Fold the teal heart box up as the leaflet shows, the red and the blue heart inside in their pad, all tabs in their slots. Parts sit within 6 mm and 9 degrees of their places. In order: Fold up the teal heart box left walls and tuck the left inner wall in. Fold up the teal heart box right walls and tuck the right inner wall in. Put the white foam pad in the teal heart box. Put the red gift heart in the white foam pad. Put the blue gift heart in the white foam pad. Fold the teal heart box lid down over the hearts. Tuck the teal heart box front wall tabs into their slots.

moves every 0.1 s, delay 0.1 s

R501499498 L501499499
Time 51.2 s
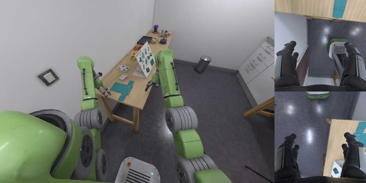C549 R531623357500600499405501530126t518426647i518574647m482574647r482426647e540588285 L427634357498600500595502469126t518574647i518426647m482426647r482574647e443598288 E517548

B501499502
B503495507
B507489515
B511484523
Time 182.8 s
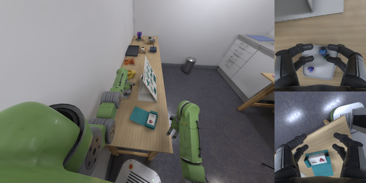C548 R557659302501600500442501418072t518456646i518544646m482544647r482456647e548620230 L476675401516599506485509402033t518524631i518475631m482476631r482525630e460602323 E524547

L500502498496481497500
L500501498
L501500498500499500500
hold
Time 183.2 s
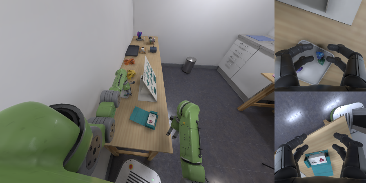C548 R557658302501600500442501418072t518456646i518544646m482544647r482456647e548620230 L477677401519598505515502401033t518524631i518475631m482476631r482525630e459601324 E524547

hold
L500502498
L500507498
L501509499500501499500
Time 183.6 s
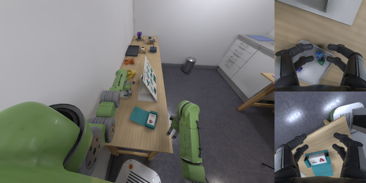C548 R557658303501600500442501418072t518456646i518544646m482544647r482456647e548620230 L477678401519598505516502401033t518524631i518475631m482476631r482525630e460602324 E524547

L501508499
L500506499
L500505498
L500502498
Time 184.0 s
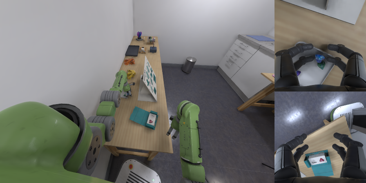C548 R557658302501600500442501418072t518456646i518544646m482544647r482456647e548620230 L477682401520598504515501401033t518524631i518475631m482476631r482525630e459603325 E524547

hold
Lt500498500i500501500m500501500r500500501
Lt500495500i500505500m500505500r500496501
Lt500495500
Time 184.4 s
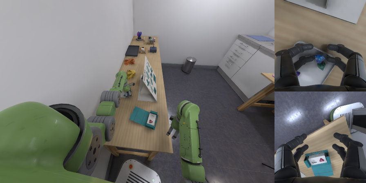C548 R557658303501600500442501418072t518456646i518544646m482544647r482456647e548620230 L477682401520598505515502401032t518523631i518476631m482476631r482524630e459603325 E524547

Li500505500m500505500r500495500
Lt500498500i500505500m500505500r500495500
Lt500498500i500505500m500505500r500495500
Lt500498500i500505500m500501500r500499500
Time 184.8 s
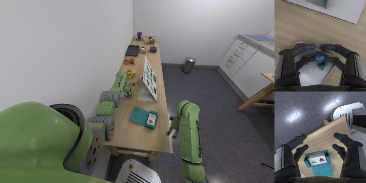C548 R557658303501600500442501418072t518456646i518544646m482544647r482456647e548620230 L477682401520598505515502401021t518519631i518482631m482482631r482519631e459603325 E524547

Lt500497500i500505500m500499500r500501500
Lt500496500i500505500
Lt500496500i500505500
Lt500496500i500505500
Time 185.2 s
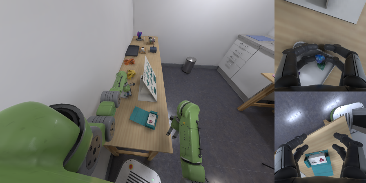C548 R557658303501600500442501418072t518456646i518544646m482544647r482456647e548620230 L477682401520598505515502401011t518515631i518488631m482481631r482520631e459603325 E524547

Lt500497500i500505500
Lt500497500i500505500
Lt500497500i500505500
Lt500497500
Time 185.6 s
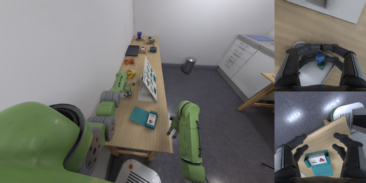C548 R557658303501600500442501418072t518456646i518544646m482544647r482456647e548620230 L477682401520598505515502401002t518511631i518493631m482481631r482520631e459603325 E524547

Lt500497500
Lt500497500
Lt500496500
Lt500496499i500501499
Lt500500498i500503498m500502499r500498499
Lt500499497i500506496m500505498r500495498
hold
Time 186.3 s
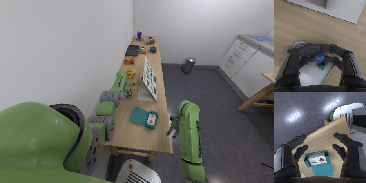C548 R557658303501600500442501418072t518456646i518544646m482544647r482456647e548620230 L477682401520598505515502401000t518507631i518494632m482481631r482520631e459603325 E524547

hold
hold
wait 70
L501496499
L500494499
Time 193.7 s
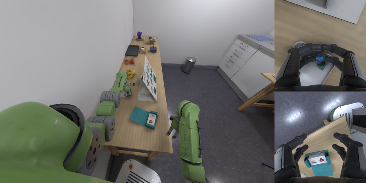C548 R557658302501600500442501418072t518456646i518544646m482544647r482456647e548620230 L477682401520598505515502401000t518508630i518496630m482482630r482518630e459603325 E524547

L500491498
L499490496500499500500
L497488493500498500500
L493489488500497500500
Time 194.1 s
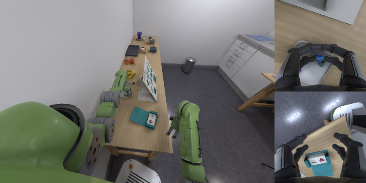C548 R557658302501600500442501418072t518456646i518544646m482544647r482456647e548620230 L476679400520598505516502401000t518508630i518496630m482482630r482518630e459602324 E524547

L488493481500495500500
L484498475500493500500
L482500472500492500500
L481501471499491500500
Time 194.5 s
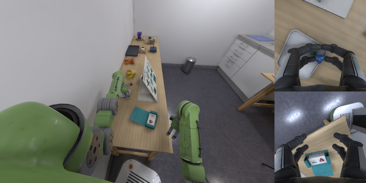C548 R557658302501600500442501418072t518456646i518544646m482544647r482456647e548620230 L471677392519598507524502403000t518508630i518496630m482482630r482518630e457606314 E524547

L482501474499491500500
L484502477499493500500
L488505482499495500500
L493508489500497500500
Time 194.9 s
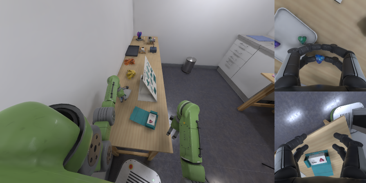C548 R557658303501600500442501418072t518456646i518544646m482544647r482456647e548620230 L463678382518598509535502407000t518508630i518496630m482482630r482518630e454610302 E524547

L497510494500498500500
L499510497
L500508499
L500505499
